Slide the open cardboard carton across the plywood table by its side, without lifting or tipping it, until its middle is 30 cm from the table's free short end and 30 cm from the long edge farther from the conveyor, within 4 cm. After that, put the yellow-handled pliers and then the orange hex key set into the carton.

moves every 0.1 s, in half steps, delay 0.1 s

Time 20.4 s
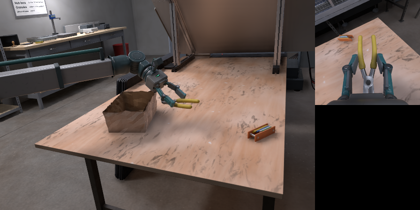C520 R508571469573545450436522426048e444545487

R459464545488446461500
R457468544487444465500
R454472547486442469500
R453474549487440472500
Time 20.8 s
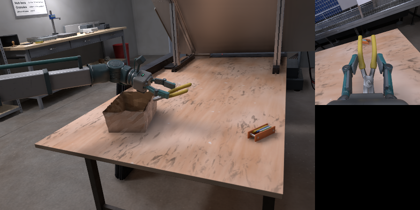C520 R501565477594524475469525408048e425550480

R450476553486438475500
R448480552485436479500
R446482554482436483500
R444486553480436488500
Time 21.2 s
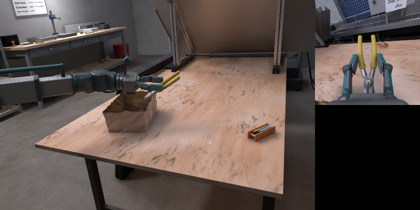C520 R493562485599512505503520402048e413553470

R446490554479438492500
R447494550479438494500
R449496550477438500500
R447500550474438503500
